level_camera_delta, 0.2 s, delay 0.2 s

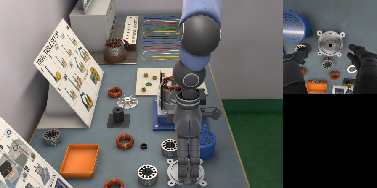R 104 636 685, 1 100 0, -3 0 -100, 116, tips 0 -70 177, 15 69 178, -15 68 178. Base. Camera 727, -2 53 85, 100 3 0

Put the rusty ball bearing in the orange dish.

R500487519500500500476t500513500i500488500m500487500 B500500500
